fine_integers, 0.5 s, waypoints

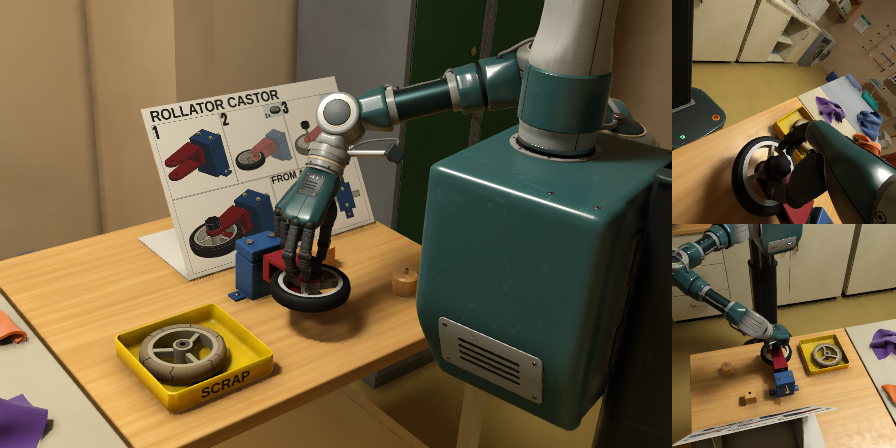R 478 -185 935, 1 0 -100, -20 98 0, 48, tips 15 15 124, 24 78 125, 6 78 126, -10 40 66, -22 39 59. Base. Camera -225 675 1538, 55 -71 -44, -78 -63 5
47784,-18493,93486,-3098,31192,-58,4762,1507,1533,12422,2395,7765,12550,598,7824,12561,-981,4034,6582,-2167,3945,5942,0,0,0

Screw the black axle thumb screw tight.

47747,-18384,93362,-18709,25219,-55,4749,1507,1539,12423,2394,7747,12548,675,7851,12479,-983,4033,6509,-2156,3946,5952,-7,3,0
